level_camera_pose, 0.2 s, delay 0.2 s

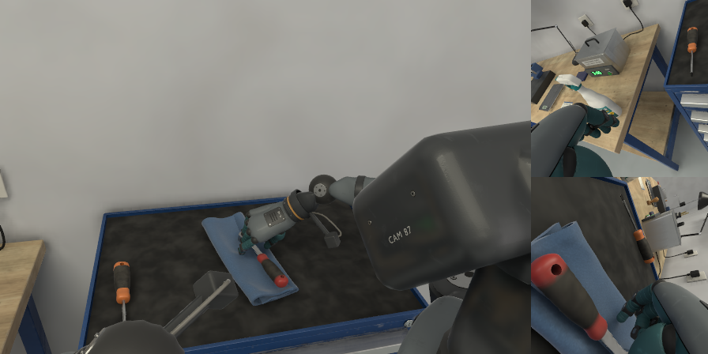R 4 610 727, -25 89 39, -89 -5 -46, 31, tips 15 15 124, 15 79 125, 6 44 74, -10 40 66, -22 39 59. L -146 407 205, 0 100 0, 85 0 -53, 96, tips 15 12 123, 21 -106 124, 4 -106 125, -13 -107 122, -28 -104 102. Camera 1601, 2 50 87, 100 -4 0
R501652432475589539411495454031t500500500i500500500m500500500r500500500l500500500 L464602301500600500585500447096t500500500i500500500m500500500r500500500l500500500

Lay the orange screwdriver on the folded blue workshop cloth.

R493640428476589540410496456031
